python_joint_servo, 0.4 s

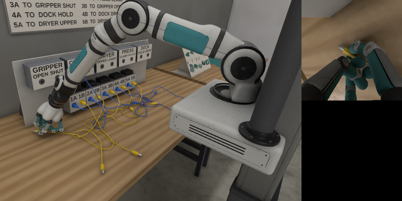R joints -21 69 72 -133 -16 -31, 736 316 15, 35 35 -87, -91 -8 -40, 29, tips 0 29 98, 9 -7 145, 16 22 108, -10 7 145, 14 5 119. Torso joints 784. Base. Camera -81 675 593, 51 -74 -45, -80 -60 9
arm.servo_j([-0.367, 1.196, 1.263, -2.322, -0.285, -0.535])
arm.gripper.move(0.029)
arm.move_thumb(0.000, 0.029, 0.098)
arm.move_index(0.009, -0.007, 0.145)
arm.move_middle(0.016, 0.022, 0.108)
arm.move_ring(-0.010, 0.007, 0.145)
arm.move_little(0.014, 0.005, 0.119)
torso.move(0.784)
base.move(0.000, 0.000, 0.000)

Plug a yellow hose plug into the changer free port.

arm.servo_j([-0.374, 1.161, 1.320, -2.270, -0.267, -0.583])
arm.gripper.move(0.025)
arm.move_thumb(0.000, 0.028, 0.100)
arm.move_index(-0.007, 0.003, 0.133)
arm.move_ring(0.005, -0.005, 0.133)
arm.move_little(0.016, 0.005, 0.116)
